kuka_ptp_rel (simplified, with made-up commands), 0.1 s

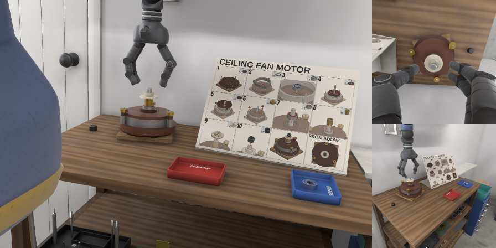R joints 113 13 -119 85 -68 24 68, 854 -5 183, 0 0 -100, -5 100 0, 70, tips 0 -47 176, 15 46 178, -15 46 178. Torso joints 683. Base. Camera -189 -428 350, 93 26 -26, 29 -96 7

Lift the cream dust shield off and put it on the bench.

PTP_REL {A1 -0.43, A2 0.03, A3 -0.07, A4 -0.02, A5 0.21, A6 -0.39, A7 0.01}
GRIP(70.9)
